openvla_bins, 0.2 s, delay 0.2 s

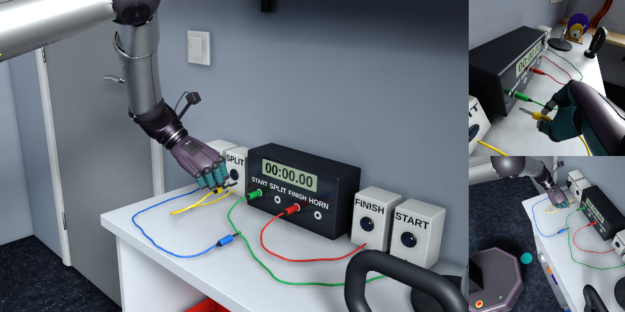R -30 68 1042, 34 78 53, 69 18 -70, 3, tips 16 33 124, 17 57 126, 7 45 64, -10 43 57, -22 41 52. Camera 469, 0 -95 -32

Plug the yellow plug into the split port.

136 129 121 125 130 124 0 128 128 128 128 128 128 128 128 128 128 128 128 128 128 128
